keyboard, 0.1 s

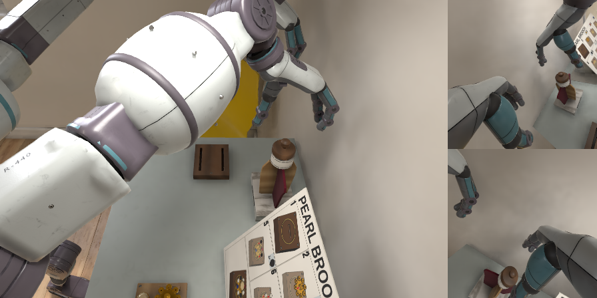R 151 406 471, 2 100 0, 100 -2 2, 115, tips 21 -10 153, 30 126 155, 6 126 155. L 135 386 696, 0 100 0, -88 0 47, 62, tips 21 -16 153, 30 -99 155, 6 -100 155. Camera 710, 2 73 68, 100 -2 0

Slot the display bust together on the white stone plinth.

R> a8 r6 s3 z4 index 0 2 -1
